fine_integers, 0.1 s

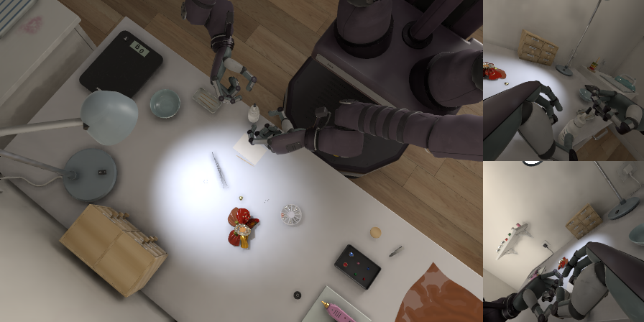R 447 -271 121, 13 98 -14, 99 -14 0, 9, tips 16 24 121, 16 60 123, 7 35 80, -8 32 70, -22 32 63. L 461 -214 72, -20 -86 -46, -97 22 0, 27, tips 15 -11 122, 15 -72 122, 7 -35 80, -9 -32 70, -22 -32 63. Camera 735 -71 1034, -15 -11 -98, -61 79 0
44661,-27147,12061,-14158,-12391,-12356,889,1560,2365,12147,1587,6027,12291,660,3481,7970,-844,3199,6979,-2210,3174,6254,46058,-21373,7208,13463,-16891,8121,2736,1512,-1139,12172,1486,-7250,12217,651,-3500,7964,-884,-3222,6989,-2191,-3156,6264

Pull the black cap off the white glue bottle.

44578,-25914,11699,-14218,-12323,-12406,908,1563,2345,12154,1565,6028,12290,650,3487,7988,-844,3212,6904,-2211,3150,6175,45434,-23751,6028,13501,-16976,8115,2606,1541,-1192,12194,1486,-7150,12217,653,-3501,7975,-884,-3221,6999,-2190,-3155,6273
